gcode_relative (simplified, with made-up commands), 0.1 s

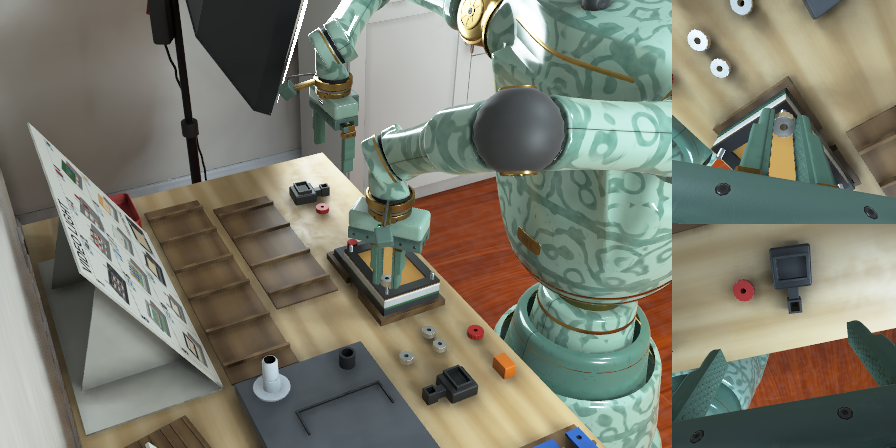R 343 -365 103, 1 -1 -100, 3 -100 1, 108. L 413 -9 81, 0 1 -100, 69 -73 0, 18. Base. Camera 869 811 825, -34 -75 -57, -91 42 -1

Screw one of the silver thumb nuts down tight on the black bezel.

T2 G91 G1 X-0.1 Y0.0 Z-2.5 A0.0 B0.0 C0.0 S10.2
